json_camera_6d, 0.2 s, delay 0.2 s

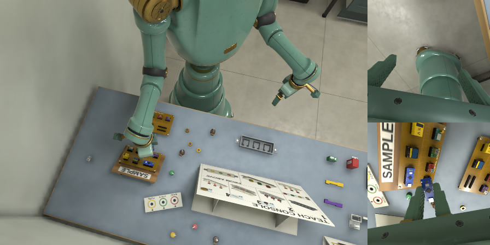R -136 99 966, 0 36 93, -18 -92 35, 17. L 448 -116 1123, 0 35 94, -83 53 -20, 110. Base. Camera 1896, 0 -35 -94
{"right": {"position": [-0.136, 0.099, 0.966], "rotation": [-0.984, 0.166, -0.061, -0.177, -0.919, 0.352], "gripper": 0.017}, "left": {"position": [0.448, -0.116, 1.123], "rotation": [0.563, 0.774, -0.289, -0.826, 0.526, -0.201], "gripper": 0.110}, "base": [0.000, 0.000, 0.000]}

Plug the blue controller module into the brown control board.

{"right": {"position": [-0.115, 0.053, 1.010], "rotation": [-0.998, -0.054, 0.020, 0.058, -0.934, 0.353], "gripper": 0.009}, "left": {"position": [0.448, -0.116, 1.122], "rotation": [0.563, 0.774, -0.289, -0.826, 0.526, -0.201], "gripper": 0.110}, "base": [0.000, 0.000, 0.000]}
